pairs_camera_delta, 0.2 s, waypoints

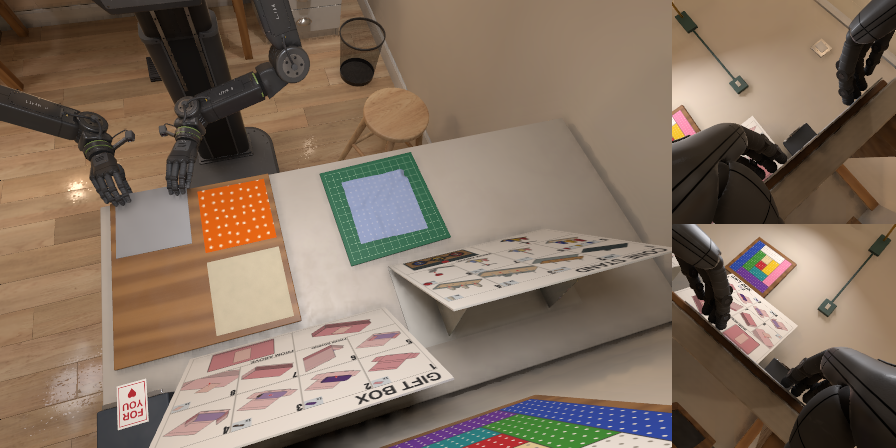R -515 -68 864, 34 87 37, 38 23 -89, 70, tips 13 -2 104, 18 81 105, 3 81 105, -10 81 102, -24 81 89. L -396 -94 883, -4 95 31, -5 -31 95, 70, tips 13 2 104, 18 -81 106, 3 -81 105, -11 -81 103, -24 -81 89. Base. Camera 1633, 6 -40 -91

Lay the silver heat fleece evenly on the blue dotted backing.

R: position x=+0 y=+0 z=+0 rotation rx=+0.2 ry=+0.0 rz=+0.1 grip=-15 thumb thumb_x=+0 thumb_y=+0 thumb_z=+0 index index_x=+0 index_y=-5 index_z=+1 middle middle_x=+0 middle_y=-5 middle_z=+1 ring ring_x=+0 ring_y=-1 ring_z=+0 little little_x=+0 little_y=-1 little_z=+0 | L: position x=+0 y=+0 z=+0 rotation rx=+0.2 ry=+0.0 rz=-0.1 grip=-4 thumb thumb_x=+0 thumb_y=-1 thumb_z=+0 index index_x=-1 index_y=+4 index_z=+0 middle middle_x=+0 middle_y=+4 middle_z=+0 ring ring_x=+0 ring_y=+0 ring_z=+0 little little_x=+0 little_y=+0 little_z=+0 | base forward=+0 left=+0 turn_left=+0.0
